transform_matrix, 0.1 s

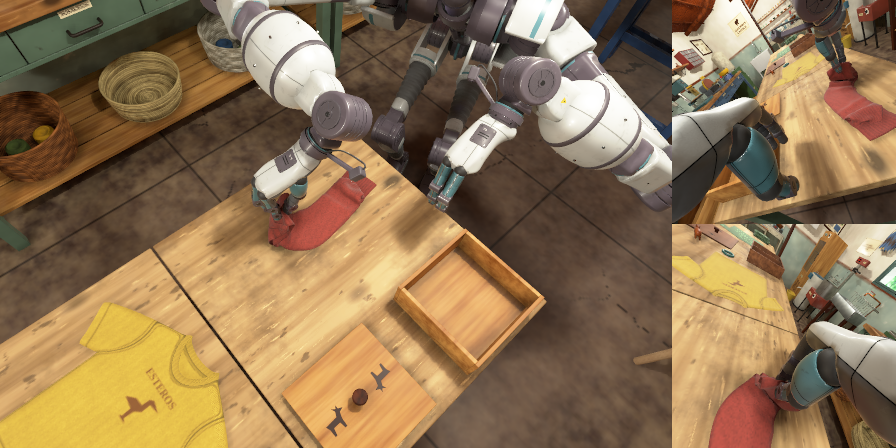R 877 -123 79, 7 -6 -100, 71 -70 9, 0, tips 21 43 154, 27 64 155, 6 62 154. L 685 170 112, 17 -4 -98, -96 21 -17, 59, tips 21 -18 153, 30 -98 155, 5 -98 154. Camera 1263 168 855, -46 -19 -87, -45 89 4
right matrix: 0.703 0.709 0.066 0.877 0.712 -0.700 -0.061 -0.123 0.003 0.090 -0.996 0.079; gripper: 0.000; thumb: 0.021 0.043 0.154; index: 0.027 0.064 0.155; middle: 0.006 0.062 0.154
left matrix: -0.210 -0.963 0.171 0.685 -0.978 0.207 -0.038 0.170 0.001 -0.175 -0.985 0.112; gripper: 0.059; thumb: 0.021 -0.018 0.153; index: 0.030 -0.098 0.155; middle: 0.005 -0.098 0.154

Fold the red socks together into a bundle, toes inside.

right matrix: 0.671 0.734 0.110 0.870 0.742 -0.663 -0.099 -0.117 0.000 0.148 -0.989 0.078; thumb: 0.025 0.073 0.143; index: 0.028 0.042 0.146; middle: 0.006 0.055 0.150
left matrix: -0.210 -0.963 0.171 0.686 -0.978 0.207 -0.037 0.169 0.001 -0.175 -0.985 0.112; middle: 0.006 -0.098 0.154
